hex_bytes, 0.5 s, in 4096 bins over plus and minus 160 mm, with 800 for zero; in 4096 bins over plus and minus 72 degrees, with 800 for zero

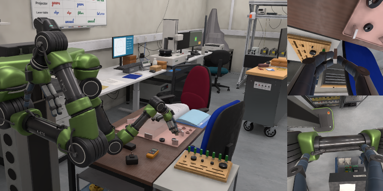R -343 325 882, 0 100 0, 88 0 -48, 126, tips 0 -75 146, 12 74 147, -12 74 147. L 225 705 1561, 51 86 -10, 27 -5 96, 4, tips 0 11 145, 12 -11 147, -12 -9 146. Base. Camera 1586, 1 29 96, 100 -3 0

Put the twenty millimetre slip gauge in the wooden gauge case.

7FB80180180080080000080080080080080080080080080065F30AA348737BD8CCFFF800800800800800800800800800800800800
